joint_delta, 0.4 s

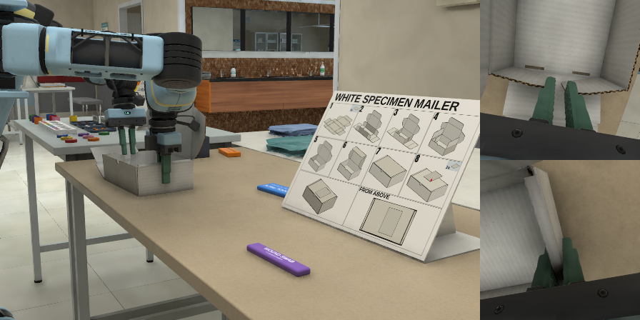R joints 112 26 -105 101 84 -74 77, 468 -92 39, 0 0 -100, 0 -100 0, 9. L joints 130 38 -123 106 -75 53 -36, 473 152 78, -3 -24 -97, -100 9 1, 14. Torso joints 423. Base. Camera -137 -1355 331, 54 82 -17, 83 -55 0

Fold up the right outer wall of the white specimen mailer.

R486498496490492510496499 L496498499496501499498501 B500500500
